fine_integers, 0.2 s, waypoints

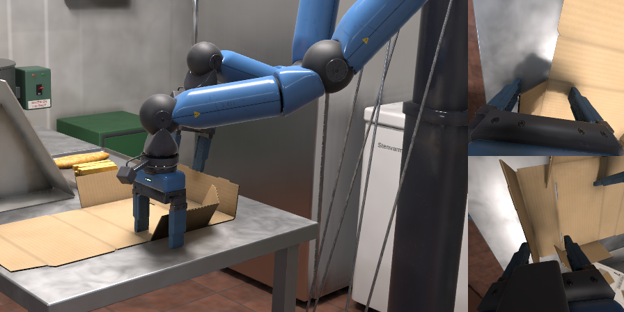R 465 -121 86, 21 5 -98, 94 25 21, 71. L 598 63 14, -1 -2 -100, 27 -96 2, 93. Base. Camera 1126 1330 512, -46 -85 -25, -89 46 4
46534,-12118,8647,18219,23771,2494,7066,59802,6261,1362,30911,4296,-169,9292,0,0,0

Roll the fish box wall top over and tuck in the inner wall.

43702,-12846,7882,17758,22705,4379,7032,59167,6350,0,31299,4236,-661,9400,-9,-4,0
